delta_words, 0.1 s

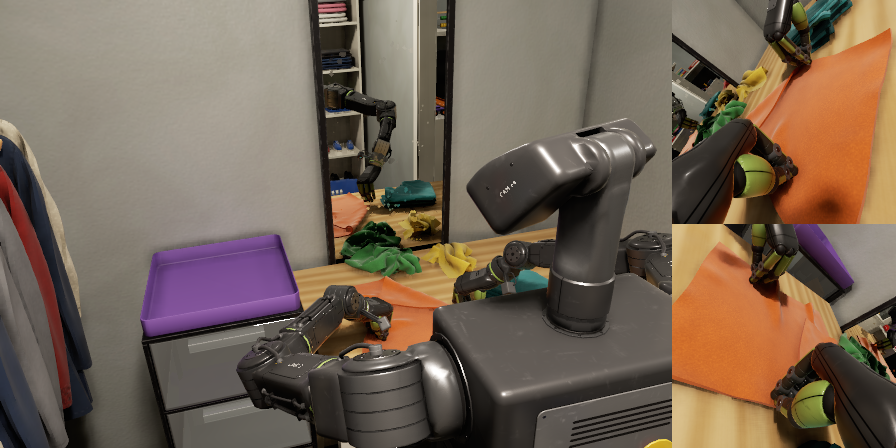R 291 752 1119, -3 99 15, -94 -8 34, 0, tips 14 45 122, 22 49 125, 4 49 125, -12 47 122, -28 49 109. L 65 763 1055, 5 98 20, -67 18 -72, 0, tips 15 -50 123, 23 -49 125, 6 -47 125, -13 -47 122, -27 -49 109. Base. Camera 1580, -2 40 92, 100 6 0

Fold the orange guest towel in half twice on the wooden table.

R right 2 up 15 near 3 tipnear 1 cw 2 tipleft 1t503511495i498489495m500496498r500500500l500501500 L left 3 up 6 near 5 ccw 3 tipright 1t504470483i496519490m499510494r500500500l500500500
